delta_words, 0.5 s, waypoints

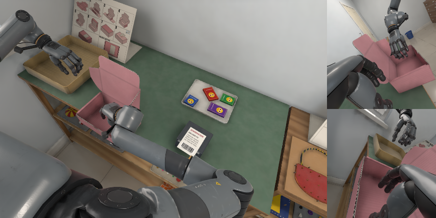R -176 689 417, -15 99 8, -60 -15 79, 55, tips 17 11 123, 27 83 125, 6 83 125, -16 83 121. L -370 610 624, 30 94 -17, -89 34 29, 40, tips 17 -19 124, 26 -77 125, 6 -74 125, -15 -77 121. Base. Camera 773, 6 81 58, 100 -7 0

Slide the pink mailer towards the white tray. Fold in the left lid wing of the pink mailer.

R right 6 down 43 away 21 tipnear 3 cw 17 tipright 5 open 14t500493500i500506500m500506500r500506500 L right 69 down 43 away 42 tipnear 5 ccw 5 tipright 20 close 13t500496500i500507500m500505500r500507500 B500500500
